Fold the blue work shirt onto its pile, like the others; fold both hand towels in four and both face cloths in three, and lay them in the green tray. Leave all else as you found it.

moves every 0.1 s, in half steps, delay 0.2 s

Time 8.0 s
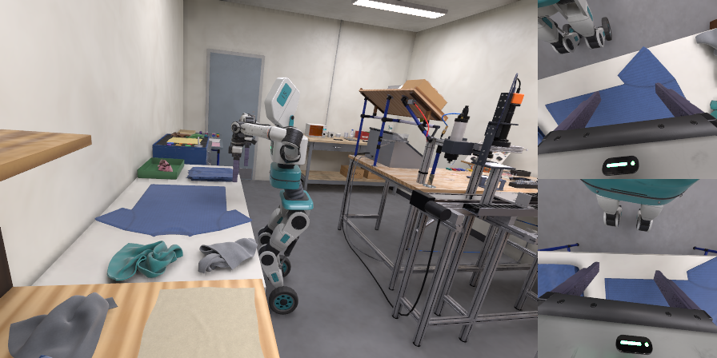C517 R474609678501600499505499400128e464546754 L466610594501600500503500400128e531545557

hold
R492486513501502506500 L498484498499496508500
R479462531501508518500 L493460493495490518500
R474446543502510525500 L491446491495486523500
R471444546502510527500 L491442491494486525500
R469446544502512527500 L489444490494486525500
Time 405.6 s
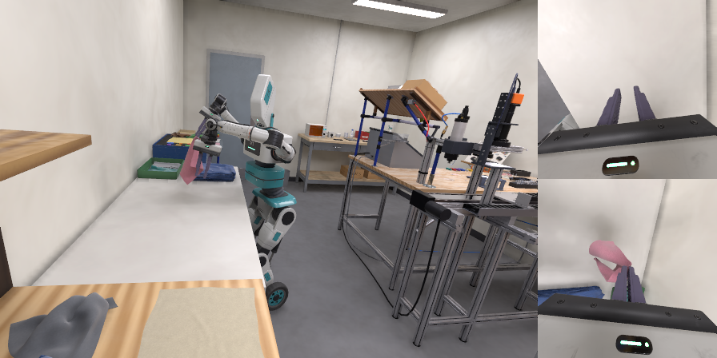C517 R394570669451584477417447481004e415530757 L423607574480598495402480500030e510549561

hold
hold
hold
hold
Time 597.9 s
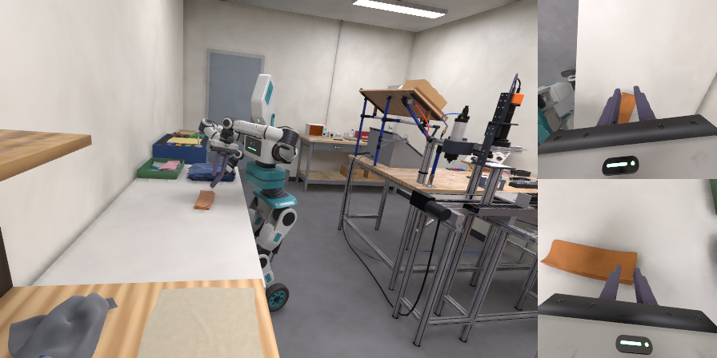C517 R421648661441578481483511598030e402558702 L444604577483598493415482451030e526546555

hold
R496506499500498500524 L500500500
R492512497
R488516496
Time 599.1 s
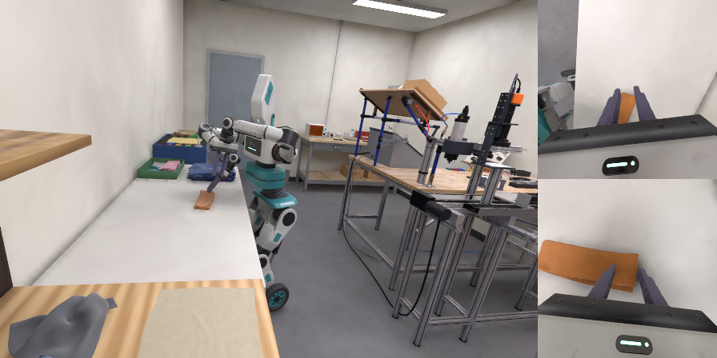C517 R416656659442579480482512598054e399566706 L444604577483598493415482451030e526546556

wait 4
R498502500
R496504499
R496506497
R496506497
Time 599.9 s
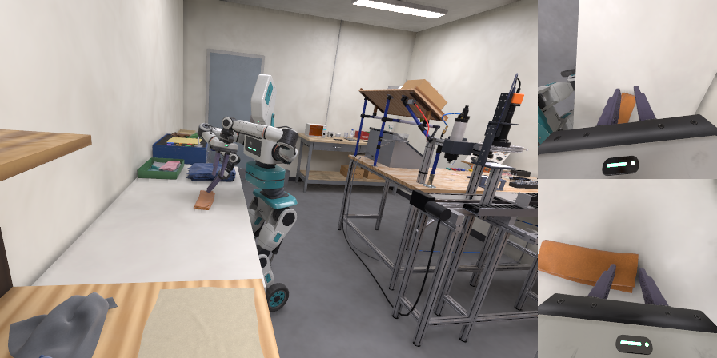C517 R416656659442579480482512598054e399566707 L444604577483598493415482451030e526546556

R498504500
R496504499
R496504499
R496504499
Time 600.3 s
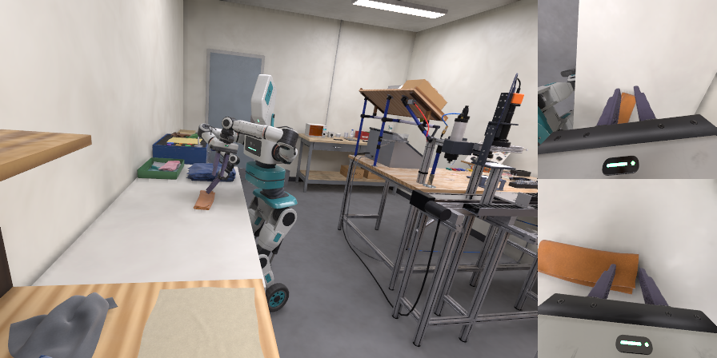C517 R415657659442579480482512598054e399567707 L444604577483598493415482451030e526546556

R496504499
R496506499
R496506497
hold
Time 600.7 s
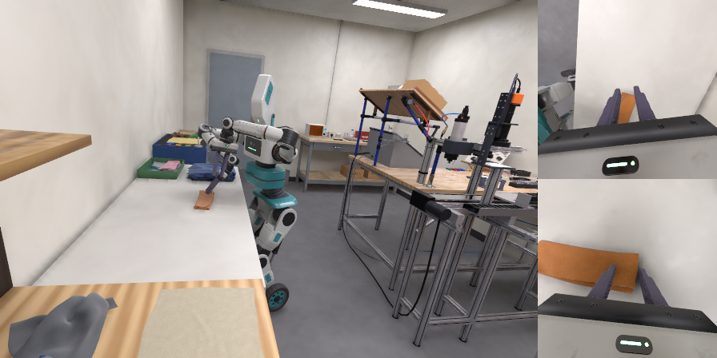C517 R414658659442579480482512598054e399567707 L444604577483598493415482451030e526546556

R498504500
hold
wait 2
R500504500502500500460
R500504500502500500460
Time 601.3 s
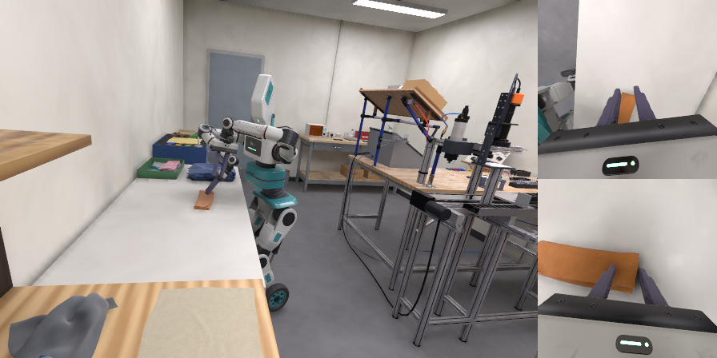C517 R414658658442579480482512598054e399568707 L444604577483598493415482451030e526546556

R500502502500500500460
R500504502500500498460
R499506504502500498490
R499508504502500498493
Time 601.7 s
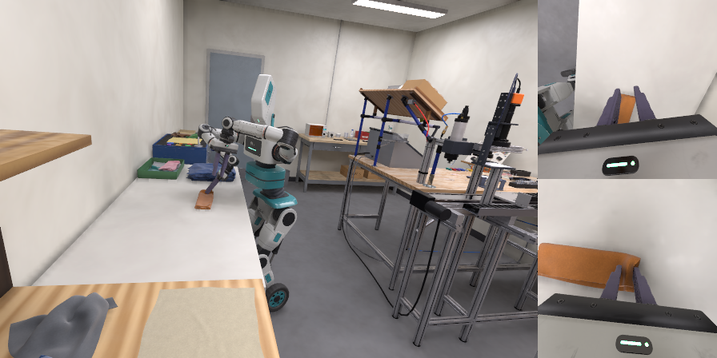C517 R414658658441578479482513598014e399567707 L444604577483598493415482451030e526546556

R499508504502500498493
R499508504502500498493
hold
hold
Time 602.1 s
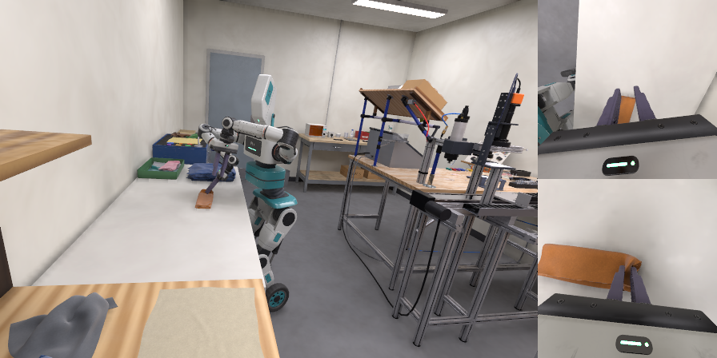C517 R414658658442578479481513597013e399567708 L444604577483598493415482451030e526546556

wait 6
R497494506504500501500
R497476506506498501500
R493458505506496501500
R487446504506492501500
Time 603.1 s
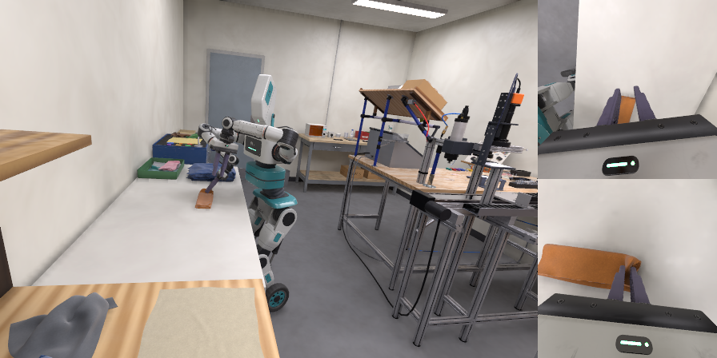C517 R414655658441578480481511598011e399565709 L444604577483598493415482451030e526546556

R479448505506484501500e503446551
R469454506506478503500
R458462508506474503500
R450470507504474503500
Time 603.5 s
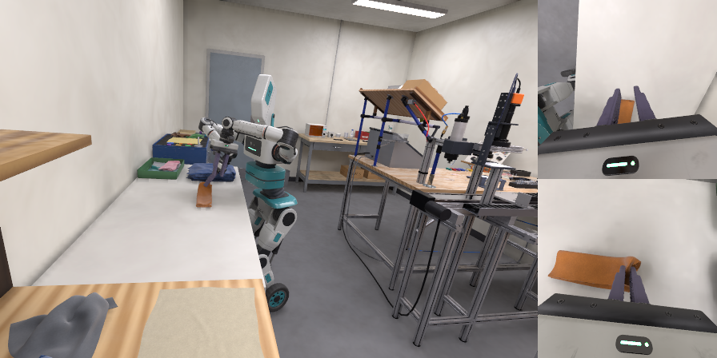C517 R409644659443579476470507595011e399555720 L444604577483598493415482451030e526546556

R447476506504476503500
R445480504504476503500
R443484500504476503500e508512584
R441488500504476503500e509520574
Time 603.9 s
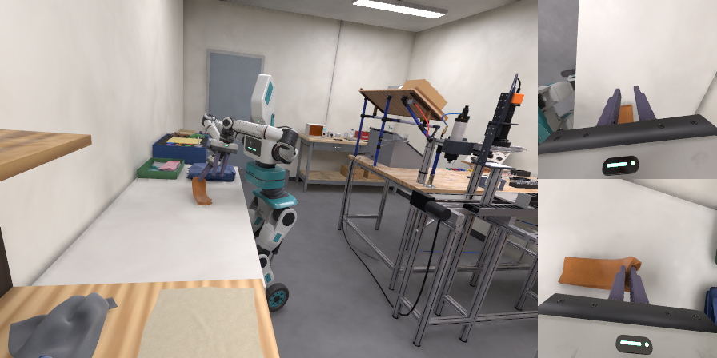C517 R397639661447579469452503588011e400551740 L444604577483598493415482451030e526546556

R442494498504478503500e508520558
R440496495503480505500e506528545
R440498495503482505500e506522531
R440498495503484505500e505510521
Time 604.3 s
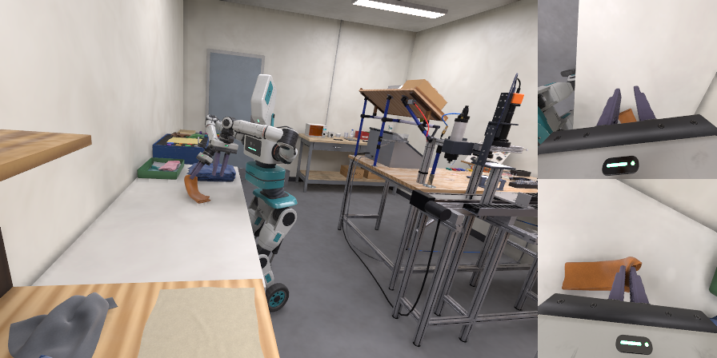C517 R384637660451579463439499579011e402556753 L444604577483598493415482451030e526546556

R440496493503484505500e502512512
R442498494503482505500e500524512
R442498496503482505500
R440498495503484507500
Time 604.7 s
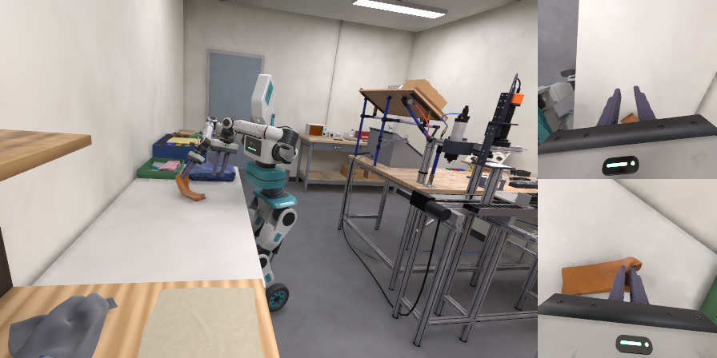C517 R371636658454579459429495571010e402559757 L444604577483598493415482451030e526546556

R440498495503484507500
R442500496503484505500
R440500497501490504500
R438500497
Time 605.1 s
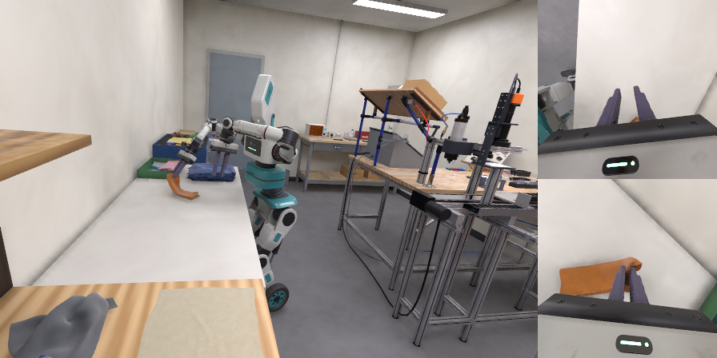C517 R357636657456578455422491561010e402561757 L444604577483598493415482451030e526546556

R438498497499500504500e494498483
R438500497e493498479
R438498497497500504500e493504481
R440500497497500504500
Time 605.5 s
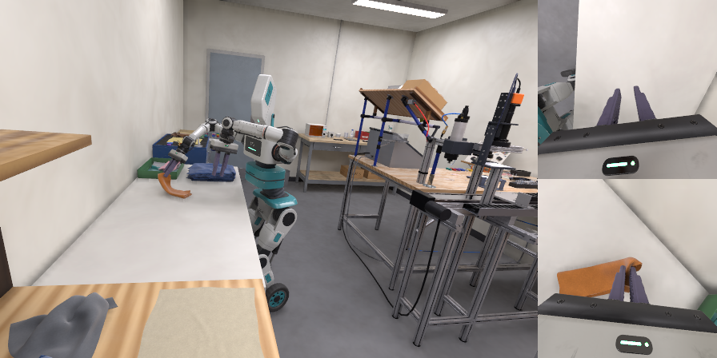C517 R343636656455577455421489561010e400561753 L444604577483598493415482451030e526546556

R440500497499500506500
R438498497
R437496501497506504500
R437498505497512504500
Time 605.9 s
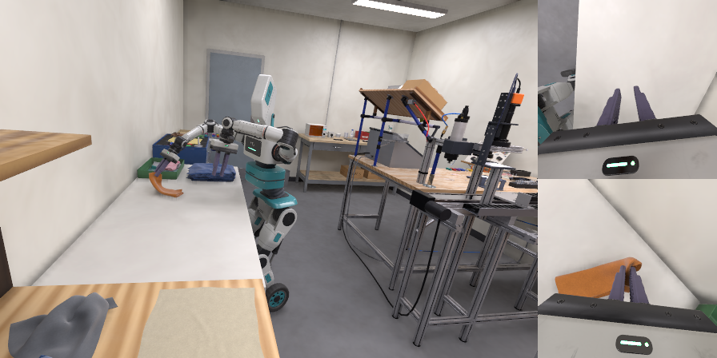C517 R330636655453575454421488561010e399563748 L444604577483598493415482451030e526546556

R438496511497514506500
R439494519497516504500
R441492528497518504500
R446492535497520504500
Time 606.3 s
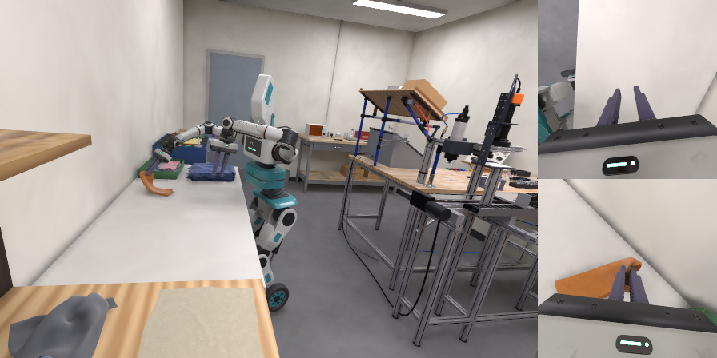C517 R316635658447573457428488568010e397566743 L444604577483598493415482451030e526546556

R450492541495522503500e501494496
R453492546495522503500e500494498
R460490551497522504500
R467492558498524502500
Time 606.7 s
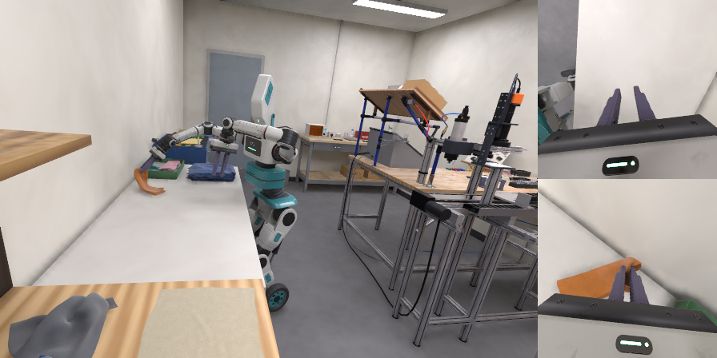C517 R305633667439571464440489579010e397566742 L444604577483598493415482451030e526546556

R473492561498522502500
R477492561500520502500
R483492560500520502500e506504527
R487490559498518500500e508508531
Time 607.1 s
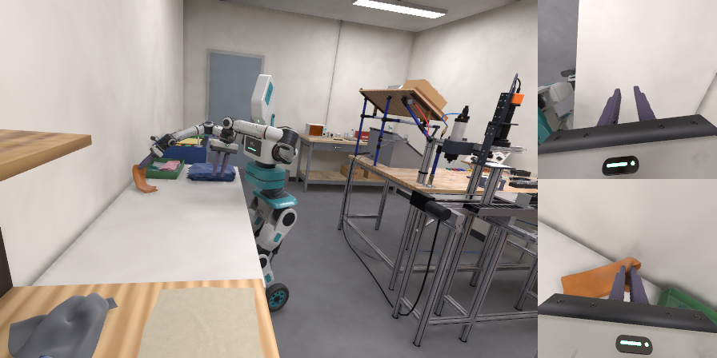C517 R298632680433570474453489588010e398565746 L444604577483598493415482451030e526546556

R493494549498514500500
R495496534500510500500
R498498516500506500500
hold
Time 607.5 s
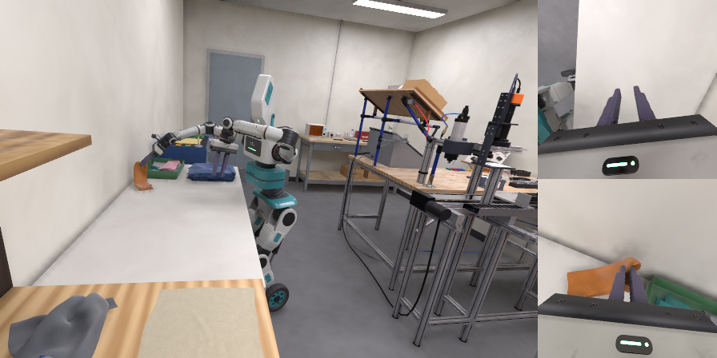C517 R297630690431569480463490592010e399566751 L444604577483598493415482451030e526546556

hold
hold
R498496514500502502500
R496494530500506502500
R494494544500508500500
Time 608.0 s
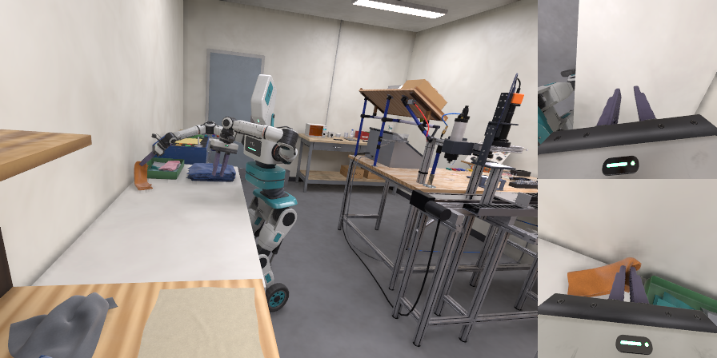C517 R297630691431569481464490593010e399566752 L444604577483598493415482451030e526546556

R493492551500508500500
R492492555500508502500
R492494555500510502500
R492494553500510502500
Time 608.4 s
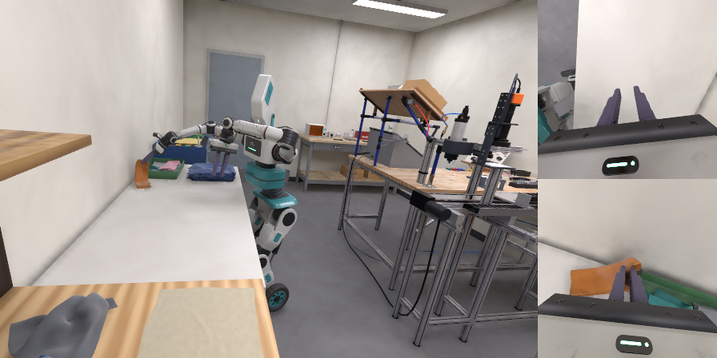C517 R295628701429569484469490594010e401566758 L444604577483598493415482451030e526546556

R491494551500510502500
R490496553500510502500
R492496555500510502500
R492498555500508500500e511500520
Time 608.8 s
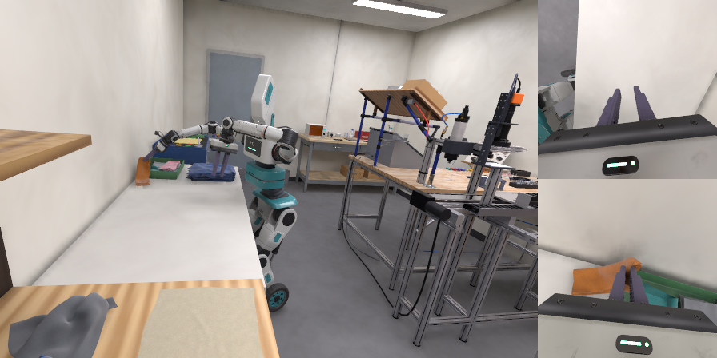C517 R293627713427568489476490596010e403567763 L444604577483598493415482451030e526546556

R492498555500508500500e510500518
R492500555502506502500e510500518
R490502555502506502500
R490500555502506500500
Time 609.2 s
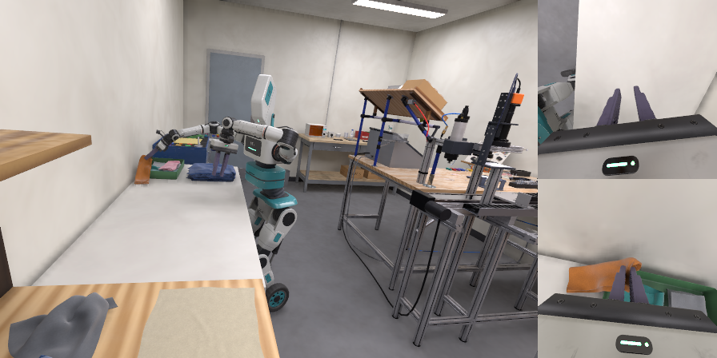C517 R291627725426567493481490598010e405567767 L444604577483598493415482451030e526546556

R492500553502504500500
R492502553502504502500
R492502553502506502500
R492502553502506500500
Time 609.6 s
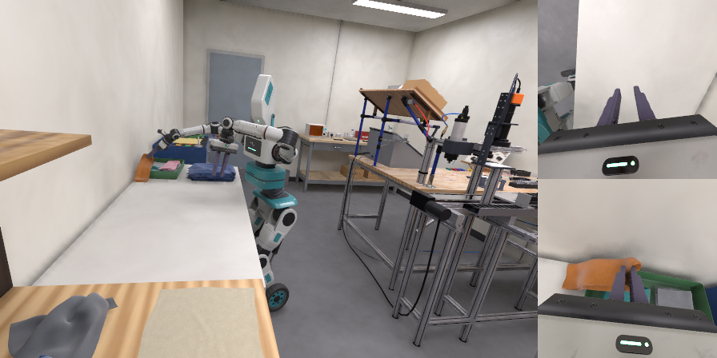C517 R289627738426567496485488598010e407569771 L444604577483598493415482451030e526546556

R492504553502504500500
R492504555504504501500
R492504557504506503500
R492504555
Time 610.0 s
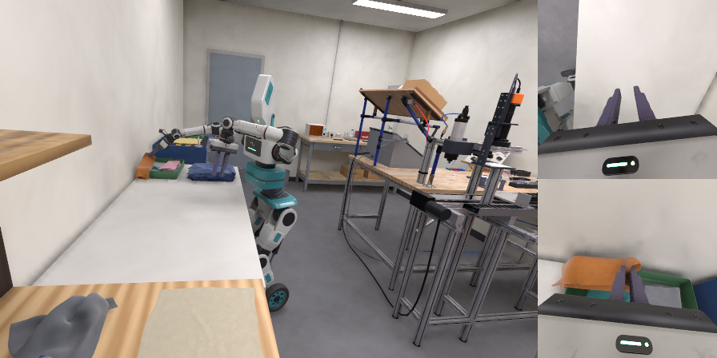C517 R288628749425566500488487598010e409570773 L444604577483598493415482451030e526546556

R492506553502502500500
R492508553
R492508553504502501500
R492508553
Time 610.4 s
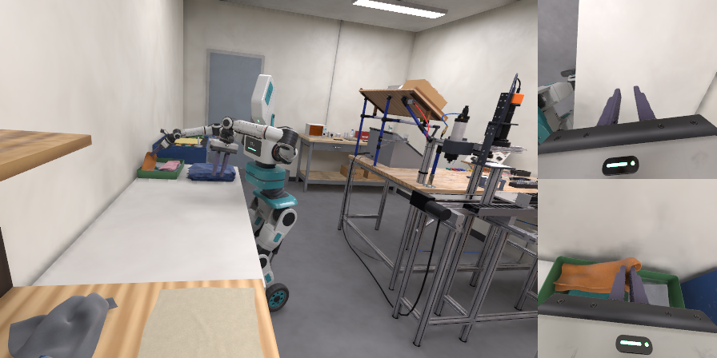C517 R286629761425566502490485598010e409572775 L444604577483598493415482451030e526546556

R492512553504502501500
R492514553
R493516551502502500500
R495520550504502501500
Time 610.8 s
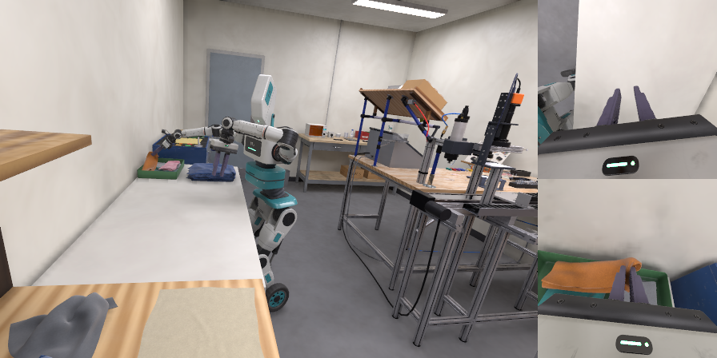C517 R284631773425566504491483598010e409575774 L444604577483598493415482451030e526546556

R495526548504502501500
R497530546504502501500
R498534542
R497538538502502500500
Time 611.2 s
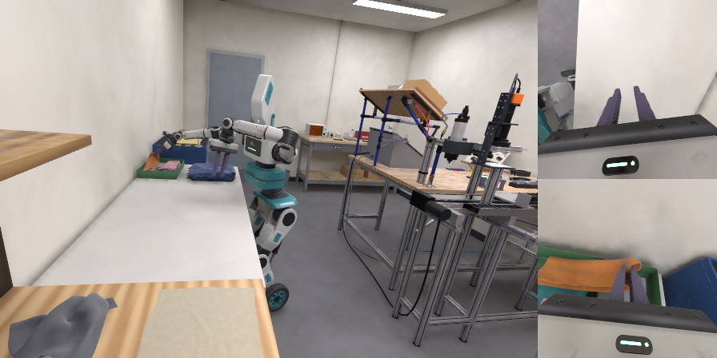C517 R283636784425566506491481598010e408579772 L444604577483598493415482451030e526546556

R497540532
R497534524
R498524516
R501514506502502498500
